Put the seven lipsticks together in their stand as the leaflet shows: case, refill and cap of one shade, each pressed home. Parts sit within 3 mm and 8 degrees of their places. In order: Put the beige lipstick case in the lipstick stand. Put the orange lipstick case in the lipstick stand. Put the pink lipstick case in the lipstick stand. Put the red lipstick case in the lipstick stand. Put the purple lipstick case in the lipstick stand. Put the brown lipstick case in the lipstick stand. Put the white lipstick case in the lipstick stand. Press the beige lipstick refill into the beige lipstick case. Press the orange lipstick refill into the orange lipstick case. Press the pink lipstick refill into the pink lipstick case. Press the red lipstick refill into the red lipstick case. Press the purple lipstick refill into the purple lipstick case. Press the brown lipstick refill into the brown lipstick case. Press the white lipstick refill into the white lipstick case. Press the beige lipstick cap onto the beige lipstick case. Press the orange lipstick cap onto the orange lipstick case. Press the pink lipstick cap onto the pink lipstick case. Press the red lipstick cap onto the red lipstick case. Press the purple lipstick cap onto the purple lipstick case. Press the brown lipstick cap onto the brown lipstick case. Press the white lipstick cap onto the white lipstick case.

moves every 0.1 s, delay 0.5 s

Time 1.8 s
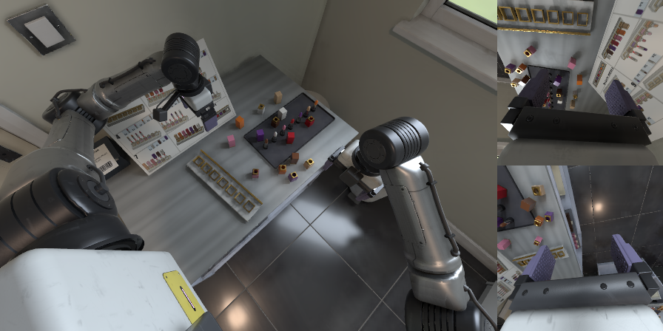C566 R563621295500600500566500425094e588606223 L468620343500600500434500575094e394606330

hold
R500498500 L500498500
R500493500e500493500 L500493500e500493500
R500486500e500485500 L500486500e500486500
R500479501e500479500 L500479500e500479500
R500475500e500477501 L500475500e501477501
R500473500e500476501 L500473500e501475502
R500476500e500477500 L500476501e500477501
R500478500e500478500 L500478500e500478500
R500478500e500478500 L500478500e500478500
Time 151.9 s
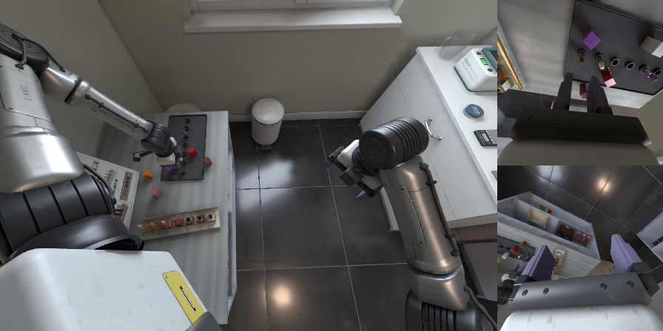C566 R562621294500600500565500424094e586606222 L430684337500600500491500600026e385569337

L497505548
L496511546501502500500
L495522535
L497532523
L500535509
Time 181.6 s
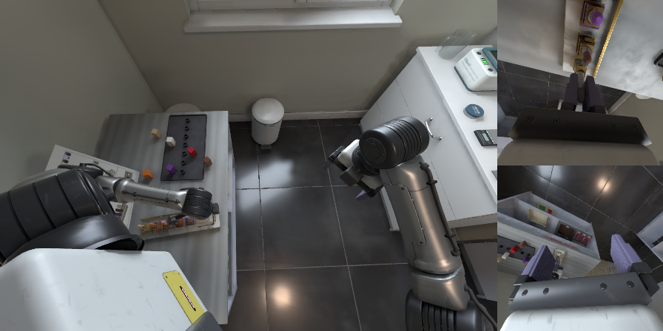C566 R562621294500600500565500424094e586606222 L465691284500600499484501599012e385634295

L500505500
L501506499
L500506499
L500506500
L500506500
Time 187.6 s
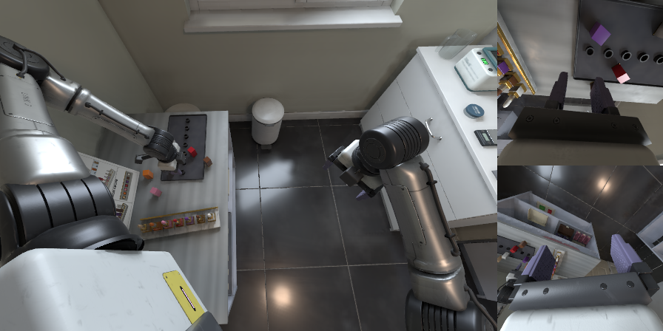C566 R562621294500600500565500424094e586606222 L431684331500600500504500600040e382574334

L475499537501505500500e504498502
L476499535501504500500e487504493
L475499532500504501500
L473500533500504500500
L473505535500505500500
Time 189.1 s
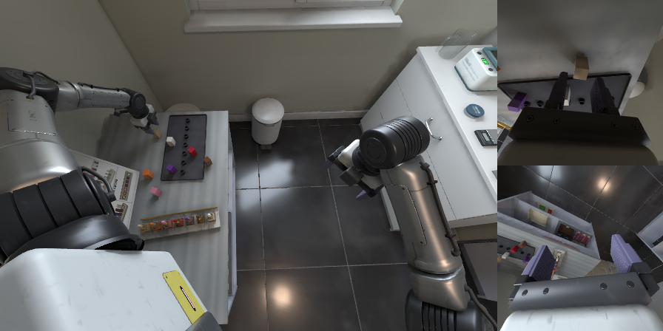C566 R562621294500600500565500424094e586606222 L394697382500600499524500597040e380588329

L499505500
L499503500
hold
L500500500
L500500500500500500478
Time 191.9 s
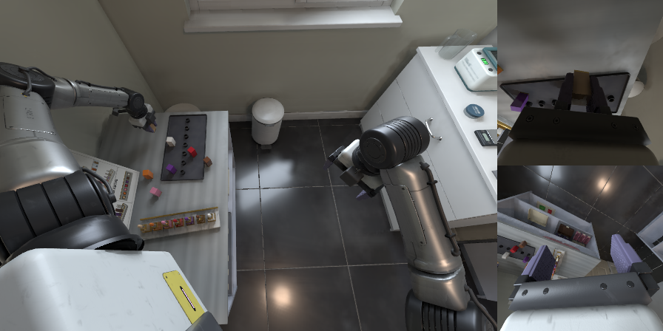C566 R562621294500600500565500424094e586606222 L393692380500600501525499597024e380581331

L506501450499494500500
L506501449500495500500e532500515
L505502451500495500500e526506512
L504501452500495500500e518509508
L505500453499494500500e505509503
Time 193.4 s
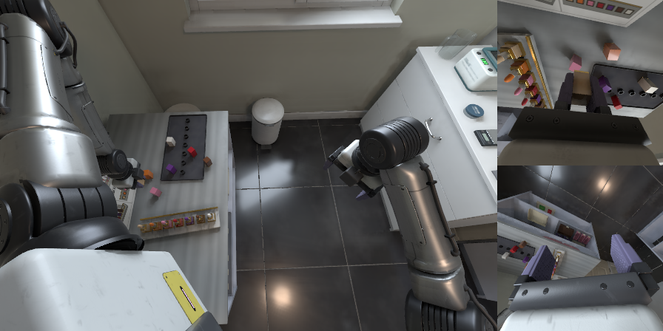C566 R562621294500600500565500424094e586606222 L400682310499600500498500600024e399562345

L504502470500497500500e484521483
L503504477500497500500e488518486
L503505482e490515487
L502508490
L501509496
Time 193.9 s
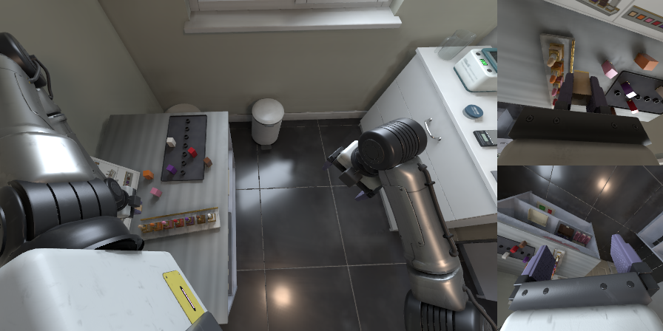C566 R562622294500600500565500424094e586607222 L402682286500600500488500599024e381573333

L500506499
L500503500
hold
hold
hold
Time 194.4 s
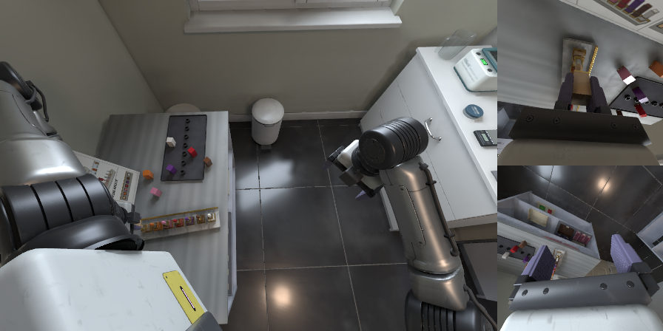C566 R562622294500600500565500424094e586606222 L404684275500600500484500599024e374581326

L499501499
L498503498
L498505499
L499507500
L500510501
L500512500
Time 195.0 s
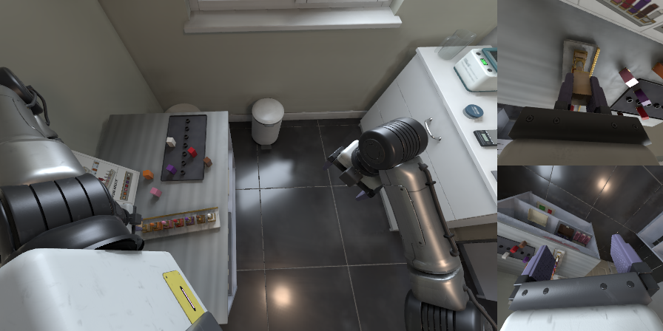C566 R562622294500600500565500424094e586606222 L404686275500600500484500599024e374583325

L500512500
L500510500
L500507499e501507499
L499505499e502505501
L500503501e502503501
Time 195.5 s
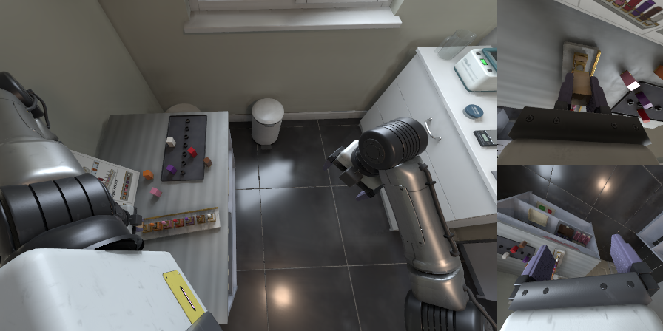C566 R562622294500600500565500424094e586606222 L403689275500600500485500599024e373585323

L500502501e501501501
hold
hold
hold
hold
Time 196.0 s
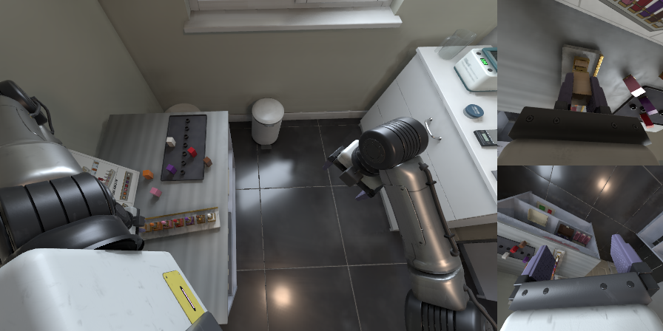C566 R562622294500600500565500424094e586606222 L403694274500600500484500599024e372588322

L500501499
hold
L501502499
L501503500e502503502
L500504500e503504502
L500505501e503504501
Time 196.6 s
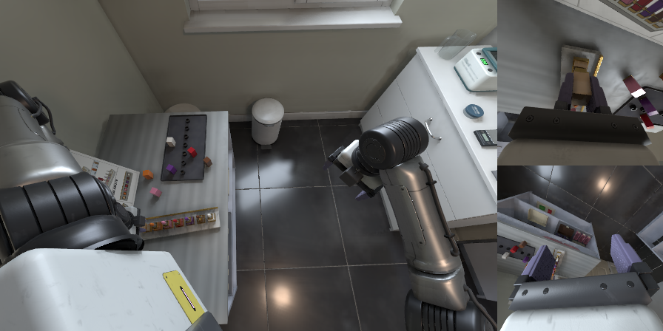C566 R562621294500600500565500424094e586606222 L403694274500600500484500599024e372589322

L500506500e501505500
L500505499e501505500
L500504499e501504500
R500500500 L500500500e500499500
hold
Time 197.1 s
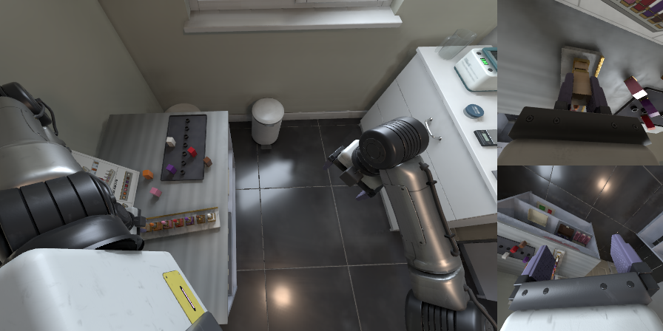C566 R562621294500600500565500424094e586606222 L403695274500600500485500599024e373590322

hold
hold
hold
hold
L500499500
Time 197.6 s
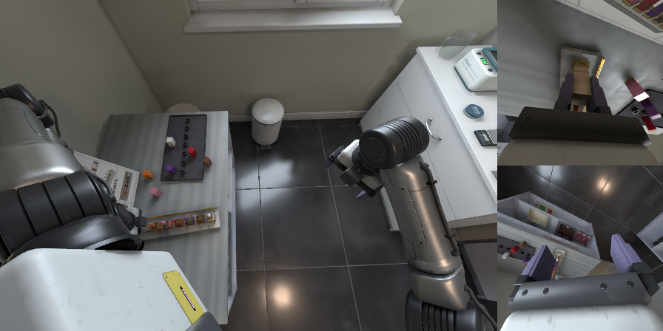C566 R562621294500600500565500424094e586606222 L403697274500600500484500599024e374591322

L500497500
hold
L500499500
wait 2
L500501500
L500502499
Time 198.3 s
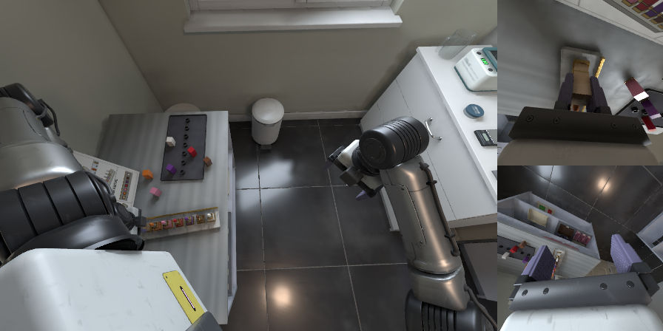C566 R562621294500600500565500424094e586606222 L403696274500600500484500599024e373591322

L500503499
L500503500
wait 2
L500501500500500500516
L500500500
hold
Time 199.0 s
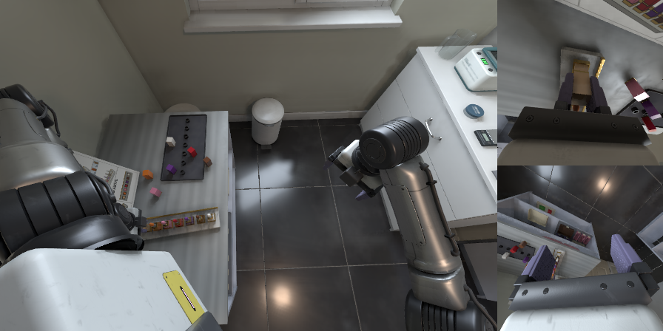C566 R562621294500600500565500424094e586606222 L403697274500600500484500599024e373591322

hold
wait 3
L500496500
L500490500
L499481500
L499474501
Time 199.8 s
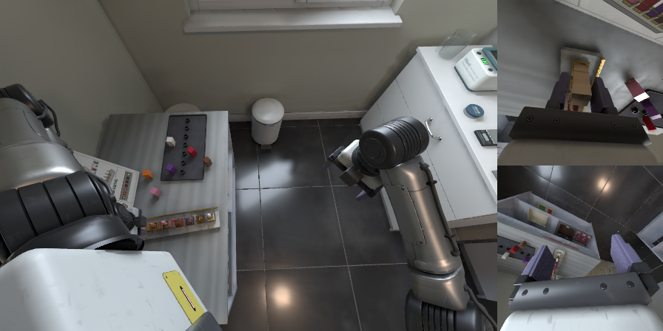C566 R562621294500600500565500424094e586606222 L403697274500600500484500599040e373591322

L499468504
L500466510
L500471515
L500478517
L500488513
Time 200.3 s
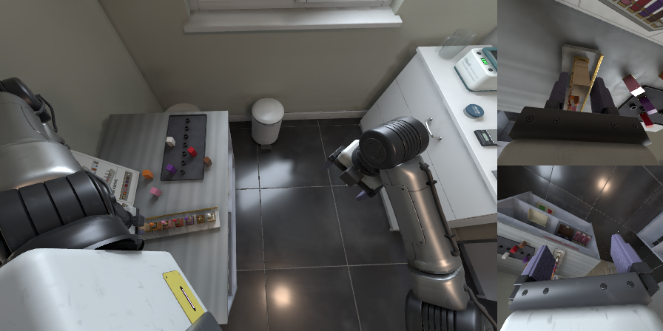C566 R562621294500600500565500424094e586606222 L403691274500600500484500599040e374588323

L500495508
L500499503
hold
hold
hold
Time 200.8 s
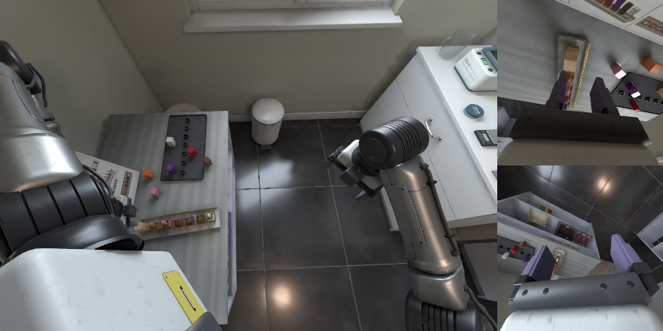C566 R562621294500600500565500424094e586606222 L403677280500600500485500599040e379573332

L501500501500500499500
L503501503501500497500
L506502505501501496500
L509503506501502494500
L511503507502503492500
L513502508502504490500
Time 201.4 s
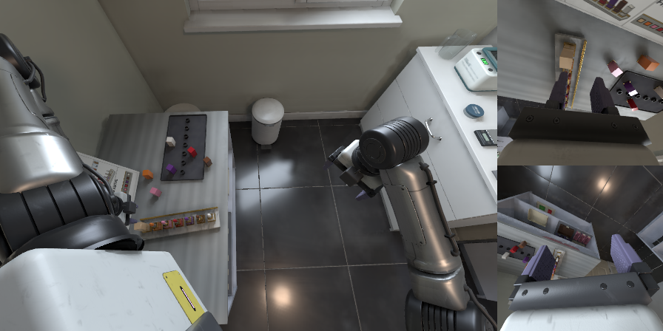C566 R562621294500600500565500424094e586606222 L403676282500600500484500599040e380571333

L515502509502505489500
L516502510502506488500
L517502509501507487500
L517501508500509486500
L517500506499510486500
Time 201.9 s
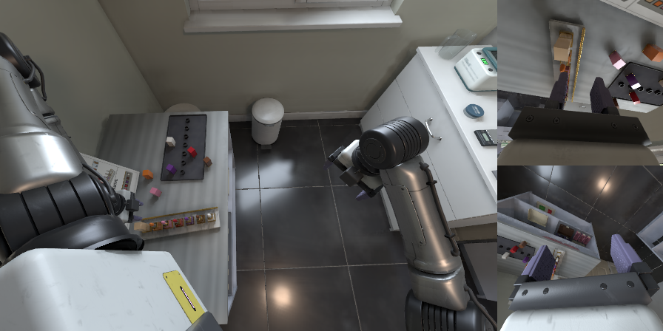C566 R562621294500600500565500424094e586606222 L407677285510599502487499599040e380570333

L515499505499512487500
L514499503499513488500
L511500502498515489500
L507500501498517490500
L502501500498518492500
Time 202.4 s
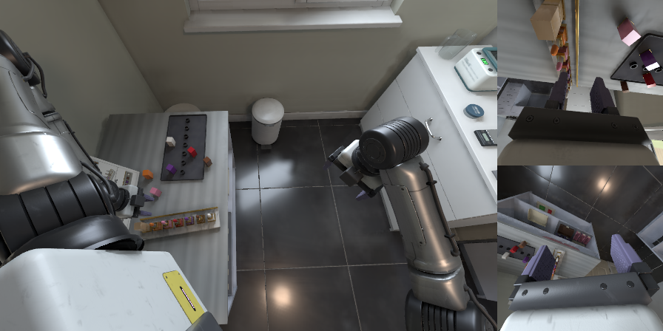C566 R562621294500600500565500424094e586606222 L416678289533594501501499600040e381569334

L498502500498519494500
Re500501500 L494503500499521496500e505497504
L490505502500522498500
L485507504501522501500
L483508508502521503500
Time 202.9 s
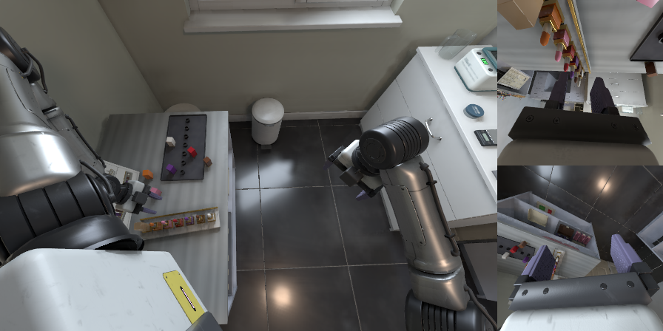C566 R562621294500600500565500424094e586606222 L421678290549586487527500596040e382568334

L479509511503521505500
L477510515505520506500
L477511519507520506500
L477511523509519507500
L478511526510517507500
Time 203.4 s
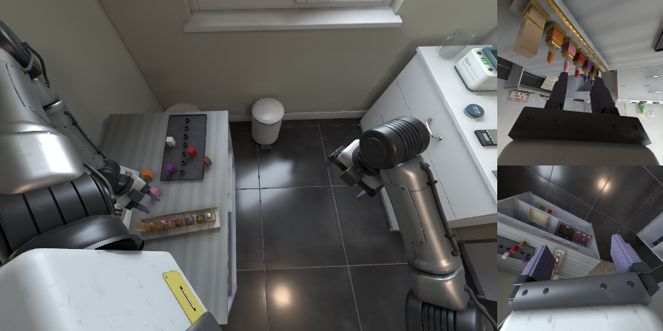C567 R562620290500600500565500424094e586606218 L417680288543584468561499579040e384566333

L480510529511516507500
L482509530511515506500e498498499
L484507531511513506500e502498502
L486506531512512505500e504498503
L489504530512511504500
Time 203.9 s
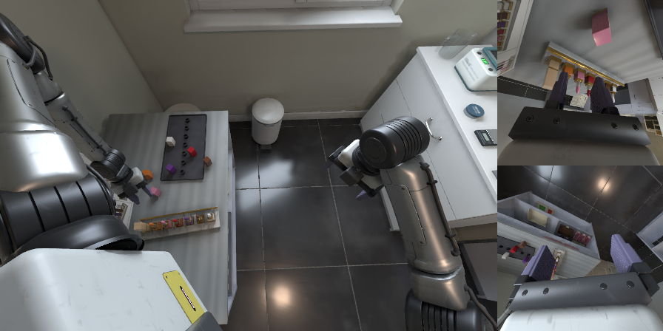C567 R562620290500600500565500424094e586606218 L405685298522592467585499553040e386564334

L492503528511509503500
L493502526509508503500
L495501522508507503500e502499502
L497501518507506502500e503499502
L498500514506504501500e501499501
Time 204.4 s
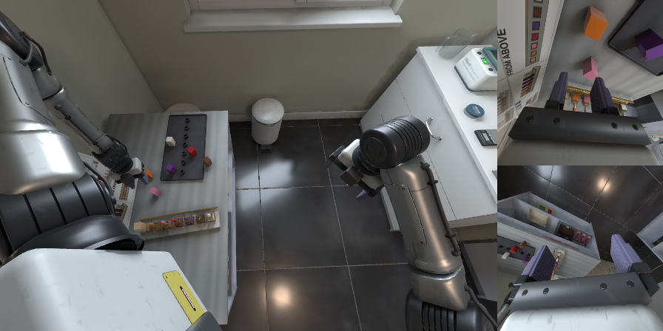C567 R562620290500600500565500424094e586606218 L397689313506598483595500531040e387563335

L499501510504503500500e500500500
L499499506
hold
hold
L500500500501500500500
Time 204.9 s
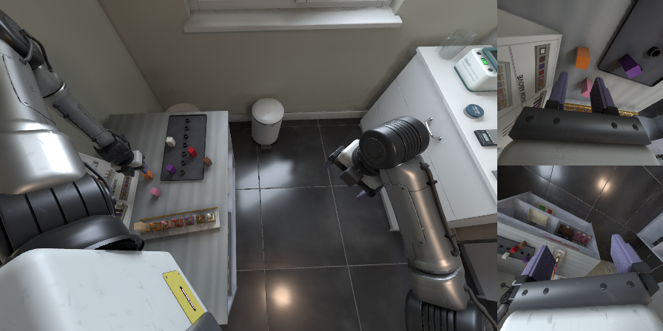C566 R562621294500600500565500424094e586606222 L393691328500600497598500519040e386563338

hold
L500501500
L500505499
L500511499
L501522500
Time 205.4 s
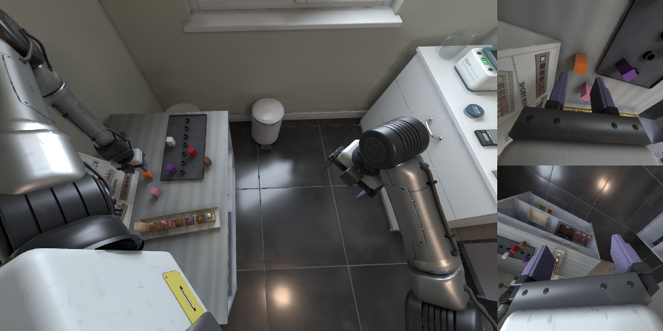C566 R562621294500600500565500424094e586606222 L393690330500600500598500517040e387563338

L500530500
L499531500
L499527499
L500521500
L501515501
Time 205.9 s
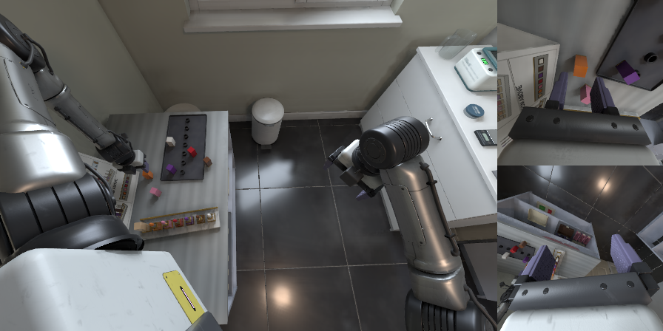C566 R562621294500600500565500424094e586606222 L393694330500600501598500517040e386565337

L501509502
L500505501
hold
hold
L500500500500500500479
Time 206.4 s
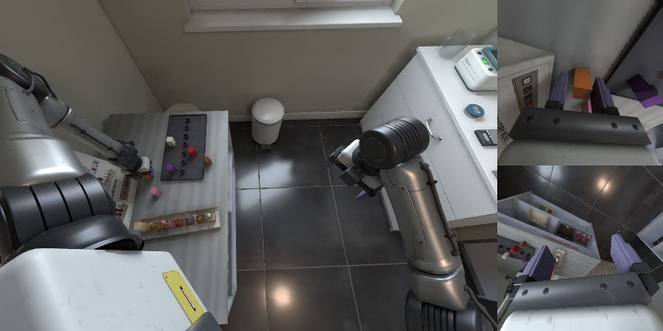C566 R562621294500600500565500424094e586606222 L393707330500600500598500518040e377580329

hold
hold
hold
hold
hold
hold
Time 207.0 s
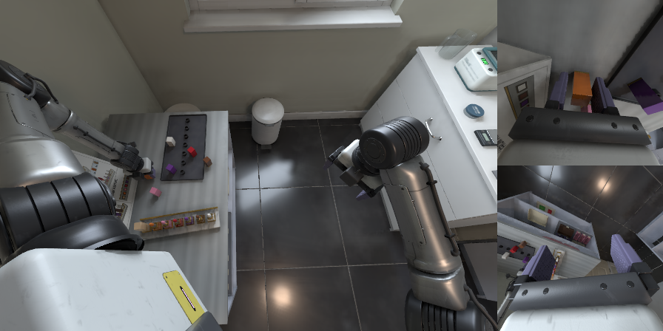C566 R562621294500600500565500424094e586606222 L393709330500600500598500517040e376583328

L500500500500500500492
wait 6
L500495500
L501488500
L501478500
L501470500
L502464498499498500500
L502461496499495500500
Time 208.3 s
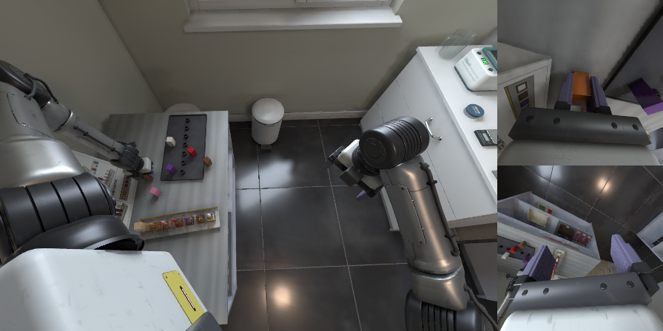C566 R562621294500600500565500424094e586606222 L393709330500600500598500517024e376583328

L503464490500490500500
L505470484500485500500
L506479479500483500500
L507486479500482500500
L508492479500482500500
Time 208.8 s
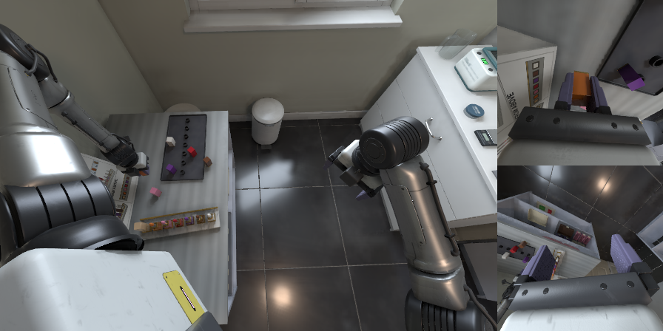C566 R562621294500600500565500424094e586606222 L394695329500600500598500519024e384570336

L508495479500482500500
L508498478500483500500
L508500477499483500500
L508501477499483500500
L508500477500482500500
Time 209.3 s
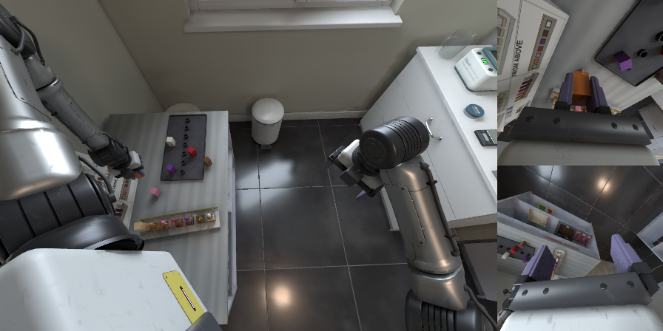C566 R562621294500600500565500424094e586606222 L397683321500600500590500545024e388557338

L508500478500482500500
L508500478500483500500
L508500478500483500500
L508500477500483500500
L509501478500483499500
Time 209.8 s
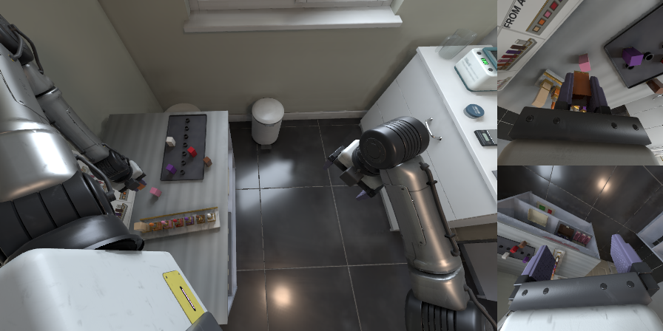C566 R562621294500600500565500424094e586606222 L401682309500600500571500570024e385560337

L509501480500482500500
L509501480500482500500
L509500480500483500500
L508500479500483500500
L506500478500483500500
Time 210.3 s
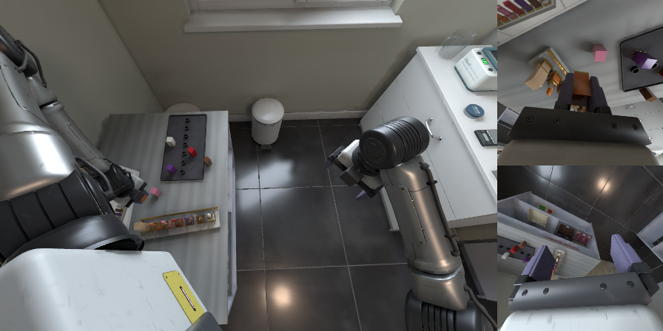C566 R562621294500600500565500424094e586606222 L405682298500600500546500589024e382566335

L506499479500483500500
L505499480500484500500
L506499483500486500500
L506500485500488500500
L506502488499491500500
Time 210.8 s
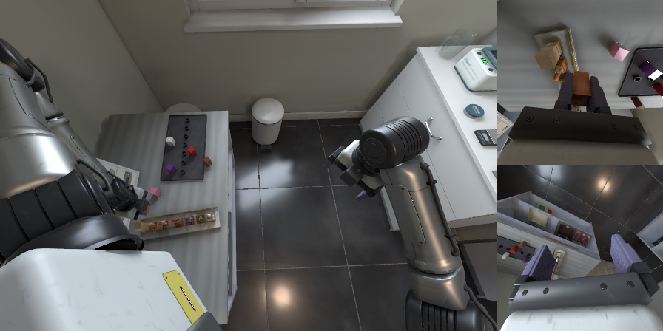C566 R562621294500600500565500424094e586606222 L409682287500600500516500599024e380573332

L504503491499493500500
L503505495500495500500
L501507498
L500507499
L500505500
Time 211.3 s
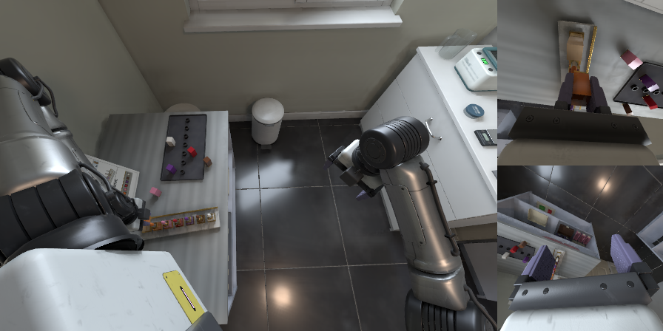C566 R562621294500600500565500424094e586606222 L412682278500600500490500600024e378581329

hold
hold
hold
L500501500
L500502500
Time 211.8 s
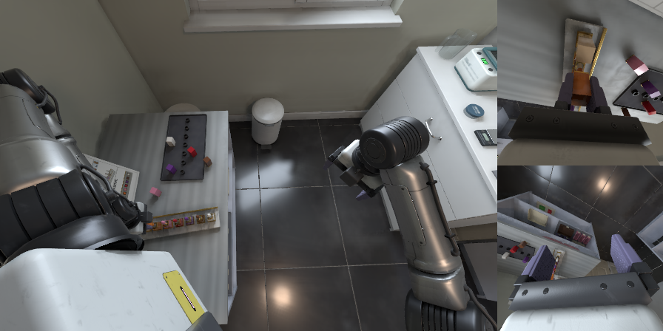C566 R562621294500600500565500424094e586606222 L413685276500600500485500599024e377586327

L500504500
L500505499
L499506499500499500500
L499506499
L500506500
L501506500
L501506500
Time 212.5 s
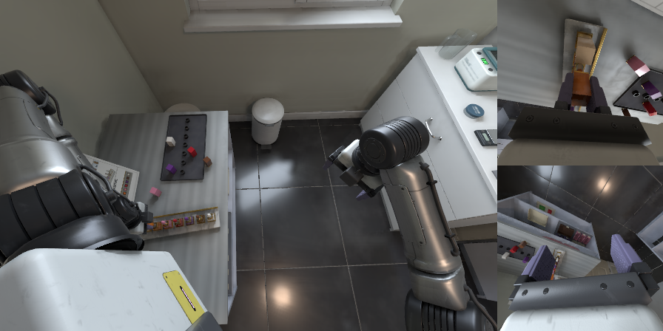C566 R562621294500600500565500424094e586606222 L413686276500600500485500599024e377587327

L500505500
L500505500
L500505500
L500505500
L500505500
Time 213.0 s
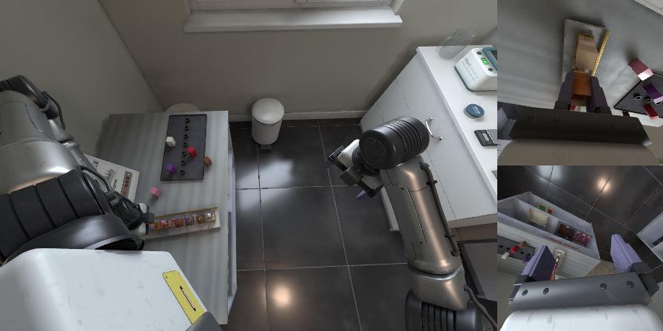C566 R562621294500600500565500424094e586606222 L413689276500600500484500599024e376589325

L500506501
L500506500
L500506500
L499506500
L499506501
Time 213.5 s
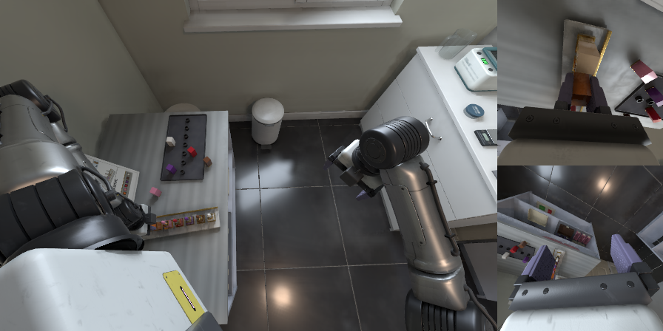C566 R562621294500600500565500424094e586606222 L413692276500600500484500599024e376591325

L499505501
L500504500
L500504500
L500504500
L500505500e503504501
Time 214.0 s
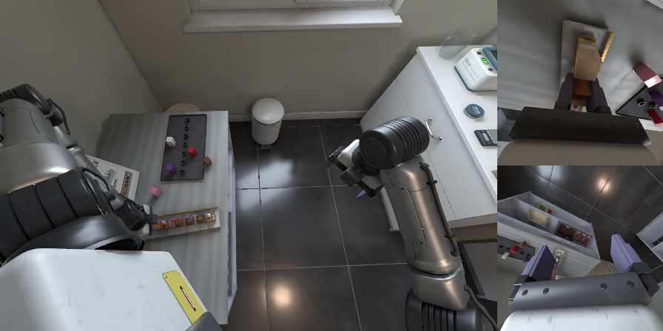C566 R562621294500600500565500424094e586606222 L413695276500600500484500599024e376594324

L500500500
hold
hold
hold
hold
